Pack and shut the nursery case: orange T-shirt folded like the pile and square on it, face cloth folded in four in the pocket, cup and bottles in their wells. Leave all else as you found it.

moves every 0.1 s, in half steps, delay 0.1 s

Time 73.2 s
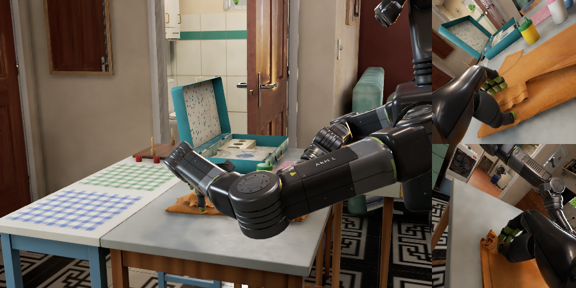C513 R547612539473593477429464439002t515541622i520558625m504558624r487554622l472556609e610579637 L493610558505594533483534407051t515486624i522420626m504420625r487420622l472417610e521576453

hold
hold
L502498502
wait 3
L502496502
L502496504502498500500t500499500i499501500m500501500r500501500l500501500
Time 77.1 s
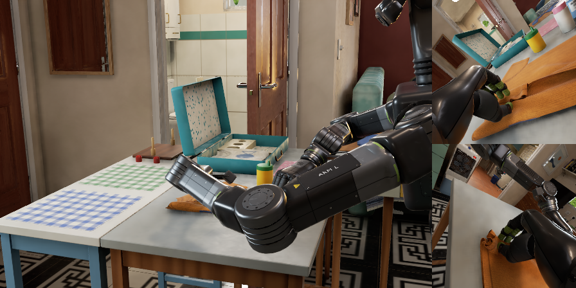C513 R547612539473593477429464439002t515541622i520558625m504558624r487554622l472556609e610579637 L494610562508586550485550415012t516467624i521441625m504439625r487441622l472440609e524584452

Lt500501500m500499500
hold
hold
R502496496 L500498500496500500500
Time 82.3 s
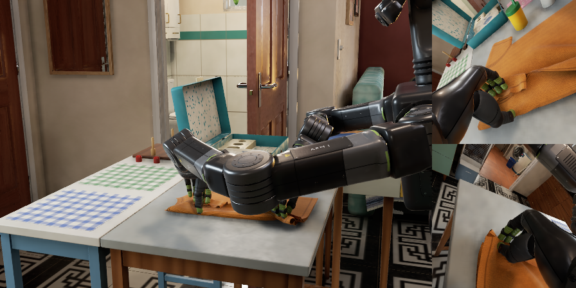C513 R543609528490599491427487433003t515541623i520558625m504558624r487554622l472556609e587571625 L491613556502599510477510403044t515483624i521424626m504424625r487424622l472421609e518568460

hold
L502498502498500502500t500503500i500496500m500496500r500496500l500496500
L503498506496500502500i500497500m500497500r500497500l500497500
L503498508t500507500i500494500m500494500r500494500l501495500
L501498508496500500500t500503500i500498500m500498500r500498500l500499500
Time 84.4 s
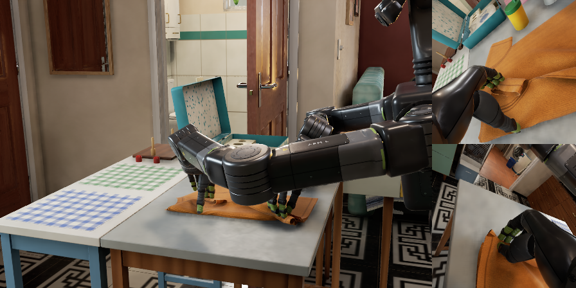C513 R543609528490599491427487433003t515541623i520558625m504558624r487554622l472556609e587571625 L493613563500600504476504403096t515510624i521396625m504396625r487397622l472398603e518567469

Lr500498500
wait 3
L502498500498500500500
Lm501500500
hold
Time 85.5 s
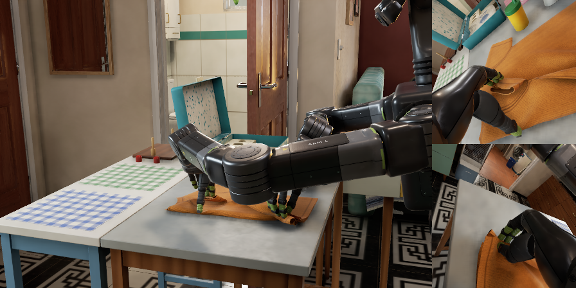C513 R543609528490599491427487433003t515541623i520558625m504558624r487554622l472556609e587571625 L493612563501600506475506403096t515511623i521396625m505395625r488395622l472397603e518567468

L502484498508504497500t500496501i500504501m499501500r500504500l500502501
L504482498510504497500t500492502i500504501m499501500r500506500l500505503
L504482498510506497500t500492502i500503500m500501500
L504486500510508497500t500498500i500498499m500505500r500502500l500499500
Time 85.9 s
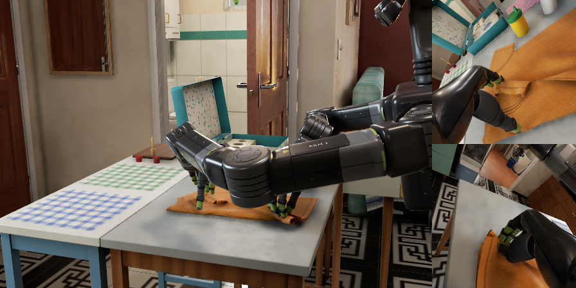C513 R543609528490599491427487433003t515541623i520558625m504558624r487554622l472556609e587571625 L493609563503599512472512405087t515504625i521405627m504397625r488401622l472401605e518568467

L502488502510506497500t500499499i500495498m500505500r500502500l500502501
L505492506512506497500i500494498m500505500r500502500
L505494509512508497500t500498499i500497498m500505500r500505500l500504502
L508498513512510497500t500497500i500502498m500505500l500503501e504508514
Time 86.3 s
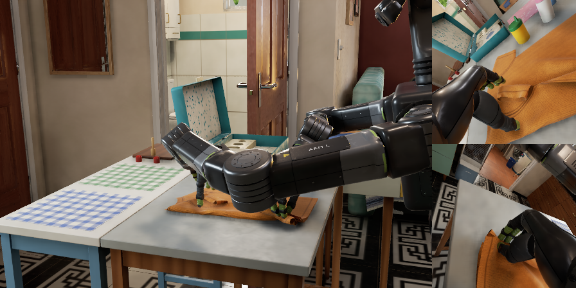C513 R543609528490599491427487433003t515541623i520558625m504558624r487554622l472556609e587571625 L494608564506598519468520408083t515502625i521406627m504403625r488404622l472403606e518570467

L508496517512510497500t500496500m500505500r500505500l500504502
L508498517511508495500t500495500i500490497m500505500r500505500
L508498519511510495500m500505500r500505500l500505502
L508498521509510495500t500496500m500505500r500504500
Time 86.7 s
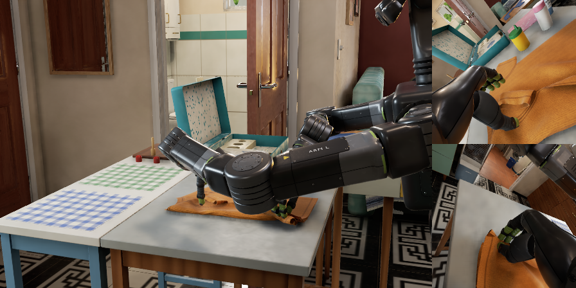C513 R543609528490599491427487433003t515541623i520558625m504558624r487554622l472556609e587571625 L495608568510596527462528412078t515497625i521398625m504410625r488410621l472408608e519572471

L511496523510510497500t500496500m500505500r500504500l500505501
L513496525508512497500t500496500m500504500
L513498527506512497500t500498500i500505501m500501500r500499500l500498499
L515498528504514498500t500494500i500508502m500501500r500499500l500497500
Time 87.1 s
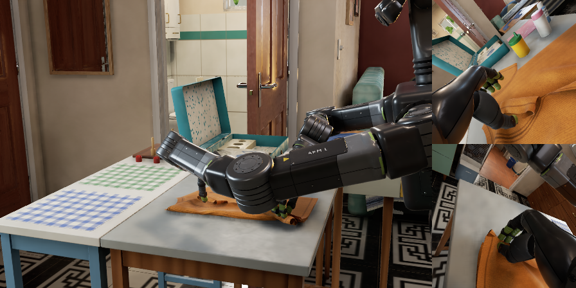C513 R543609528490599491427487433003t515541623i520558625m504558624r487554622l472556609e587571625 L497607574515594531456534417072t515493624i521397625m504414625r488414622l472412609e521573478

L522498530504514498500t500497500i500507501m500503500r500503500l500502500
L526498529504514498500i500509500m500503500
L526498529502512500500t500499500i500509499m500503500r500504500l500505500
L523500526500510500500i500509499
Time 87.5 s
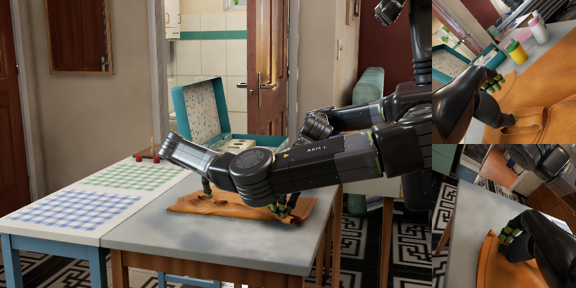C513 R543609528490599491427487433003t515541623i520558625m504558624r487554622l472556609e587571625 L501608580520593531449537422062t515490625i521409626m504417625r488416622l472415609e523573486

L523498526500508500500t500498500i500510500m500502500r500502500
L521500522500506500500t500496500i500500501m500502500r500502500l500501500
L520500520500506502500t500499500i500502500
L518502516r500502500l500502500
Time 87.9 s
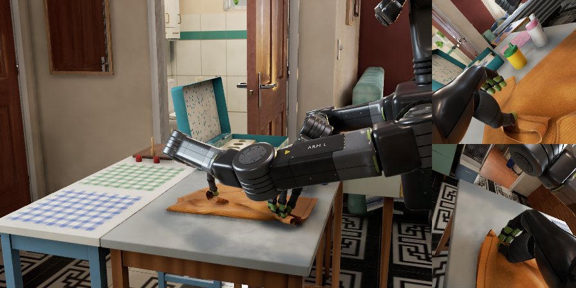C513 R543609528490599491427487433003t515541623i520558625m504558624r487554622l472556609e587571625 L505608584521593530446537425055t515487625i521414626m504419625r488418622l472416609e524572491

L520500516500504500500t500497500i500504500m500501500r500504500l500504500
L513500509t500499500i500501500r500501500l501500500
Lr500502500l500501500
Lt500501500i500503500r500498500l500498500
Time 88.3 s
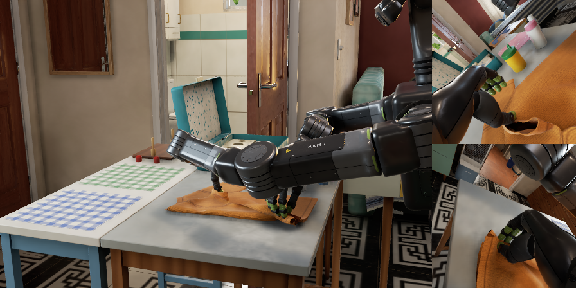C513 R543609528490599491427486433003t515541623i520558625m504558624r487554622l472556609e587571625 L508609587522593529444536426052t515486625i521417626m504420625r488421622l473418609e526572494

hold
hold
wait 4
L502494498
R500504496504498498500 L502484500498498502500
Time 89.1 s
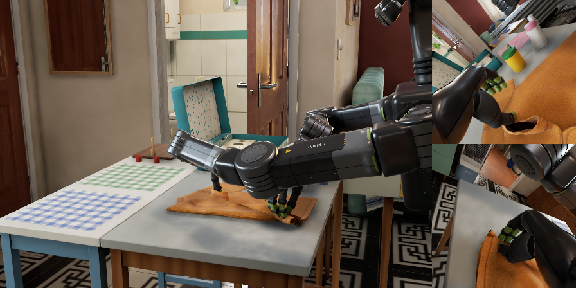C513 R543609528490599491427487433003t515541623i520558625m504558624r487554622l472556609e587571625 L508609587522593529444537426051t515487625i520420626m504420625r488419622l472417609e525572494

R497510492505496493500 L504470500496498504500e491478493
R497512490507496491500 L504462498493498507500
R497512492507496493500 L502460496493498507500
R497510492507496493500 L500462496491496505500
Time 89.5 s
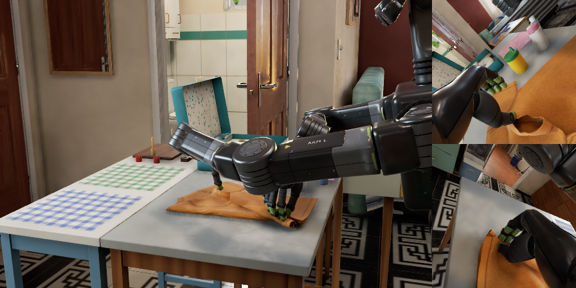C513 R543611527495600494428492431003t515541623i520558625m504558624r487554622l472556609e584570623 L508603587518595526444532424052t515487625i520420626m504420625r488419622l472417609e524567493

R497508494505498493500 L500464496491494505500
R495504493506498495500 L499466494491494507500
R497502492 L499468488491492507500
R497500492504500498500t500503499i500497499m501498500r500501500l500501500 L497472478491492507500
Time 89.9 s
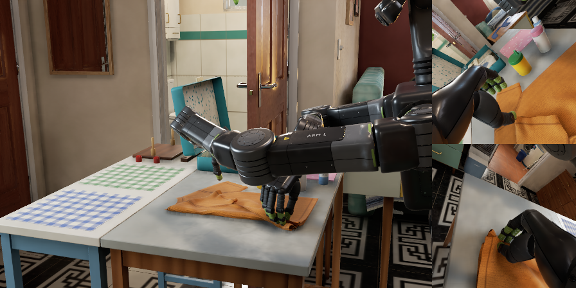C513 R542613526498600498429498430003t515541623i520558625m504558624r487554622l472556609e581569620 L507597586513597521445525420052t515487625i520420626m504420625r488419622l472417609e522563491

R497498492t500496501i501501500m500502501r500506500l500505500 L494472468489490507500
R497498492502500498500t500490502i501505500m500505501r500509500l500506500 L492472463489488507500
R499498492t499492501i501504500m500503500r500507500l500506500 L491472457489486507500
R499498494502500498500t500488501i500508500m500507500r500509500l500508500 L490476451489484505500e484474451
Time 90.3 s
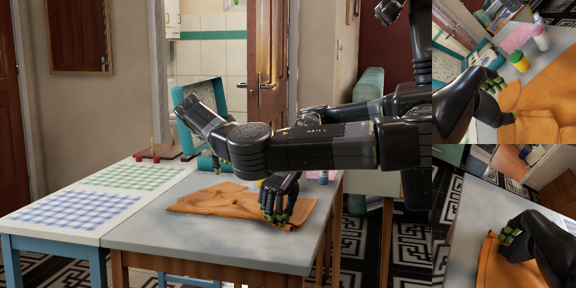C513 R541613525500600500429500430011t515535624i521560625m504561625r487560622l472561609e579569619 L505592579507599514451516414052t515487625i520420626m504420625r488419622l472417609e519558483

R499498494t500497500i500502500m500502500r500503500l501504500 L490478447487484506500
R497498494502500498500t500493500i500506500m500507500r500507500l501508500 L489478441489484505500
R497498494502500498500t500498500i500502500m500502500r500502500l500503500 L491480437489484505500
R497498494504500498500t500493500i500508500m500507500r500507500l500508500 L487484435490484503500
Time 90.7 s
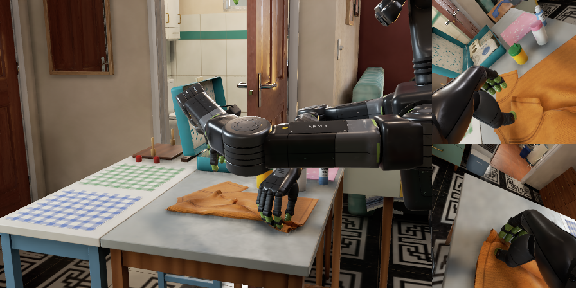C513 R541613524502600501429502430024t515527624i521566625m504567625r487567622l473569610e578568617 L503588568502600506460507408052t515487625i520420626m504420625r488419622l472417609e517554472

R497498494t500498500i500502500m500502500r500502500l500502500 L485486437492486501500
R499498494502500498500t500493500i500507500m500507500r500507500l500507500 L485492441494488501500e498488450
R500498496502500498500t500498500i500502500m500502500r500502500l500502500 L488494445496490500500
Rt500494500i500506500m500506500r500506500l500506500 L488496449498492500500
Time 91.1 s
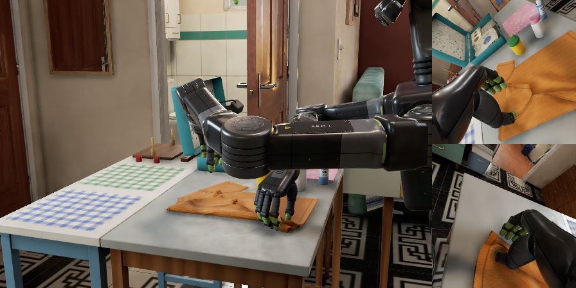C513 R540613523503600502429504430033t515523624i521571625m504571625r487571622l473573610e577568616 L500586557500600502469502405052t515487625i520420626m504420625r488419622l472417609e516552463

R502496498t500498500i500502500m500502500r500502500l500502500 L488498451498494500500
R502494498500502500500t500495500i500504500m500504500r500504500l500504500 L489498453500494500500
R502490500500504500500t500497500i500502500r500502500 L489498457500494500500
R504484502500506502500t500497500i500502500m500503500r500503500 L487498457500494500500
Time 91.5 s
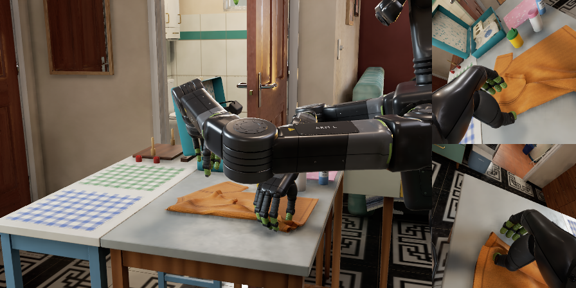C513 R540613523504600503428505430044t515518624i521576625m504576625r487577622l472579610e576567615 L497586546500600501474501403052t515487625i520420626m504420625r488419622l472417609e517552452

R504478502500508502500t500498500i500502500l500502499 L487498459498496500500
R506474501500510502500 L487498459500496500500
R506472501498510500500t500498500m500501500r500501500 L489498461500496500500e506496467
R510470501498512502500l500501500 L494496462
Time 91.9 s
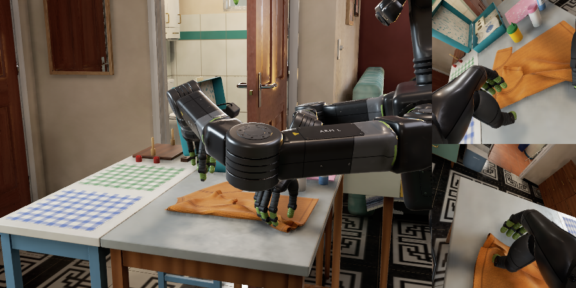C513 R540609523503600503424504435048t515515624i521578625m504578625r487579622l472581609e575565615 L494586537500600501478501403052t515487625i520420626m504420625r488419622l472417609e518553445

R510466501498514502500 L494496464500498500500
R510462501498514502500 L496496466500498500500
R510464501498514502500 L497498472
R508476501 L498498484
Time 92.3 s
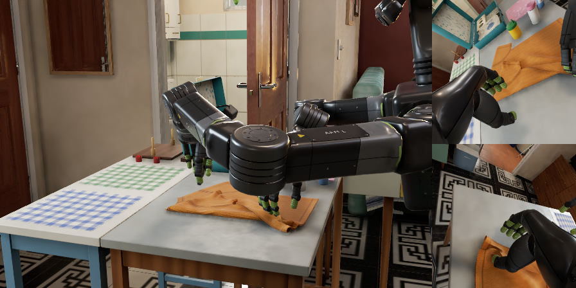C513 R542602523502600501419502442050t515514624i521579625m504579625r487579622l472582609e575562615 L492585530500600501479501402052t515487625i520420626m504420625r488419622l472417609e520553439

hold
L502498500
hold
R502498500
R505492507500504500500i500501500r500501500 L504496500500498500500
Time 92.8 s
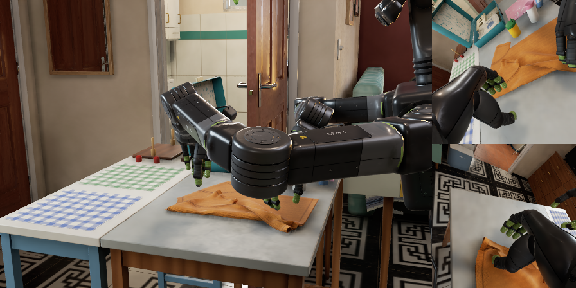C513 R542600523501600501417501444050t515514624i521579625m504579625r487579622l472582609e574561615 L492586528500600501479501402052t515487625i520420626m504420625r488419622l472417609e520553438

R509478525500510500500 L510498497498494500500
R513468541500514500500m500501500 L513498492498490500500r500501500l500501500
R512464551500516502500 L519498492500490500500
R509462557500518502500l500501500 L521498492500490500500t500499500i501501500
